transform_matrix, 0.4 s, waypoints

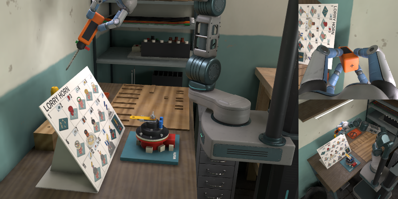R 557 135 455, 71 34 -62, 68 -57 46, 49, tips 0 -33 156, 34 0 157, 0 35 157, -35 0 157. Base. Camera 260 1147 582, 11 -93 -36, -99 -12 2
matrix: 0.199 0.677 0.709 0.557 0.746 -0.574 0.339 0.135 0.636 0.461 -0.619 0.455; gripper: 0.049; thumb: 0.000 -0.033 0.156; index: 0.034 0.000 0.157; middle: 0.000 0.035 0.157; ring: -0.035 0.000 0.157
base: 0.000 0.000 0.000

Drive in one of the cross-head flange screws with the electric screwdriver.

matrix: 0.058 0.813 0.579 0.474 0.816 -0.373 0.442 0.140 0.575 0.447 -0.685 0.438; gripper: 0.034; thumb: 0.000 -0.004 0.142; index: -0.012 0.001 0.128; middle: -0.001 -0.012 0.126; ring: 0.012 0.001 0.127
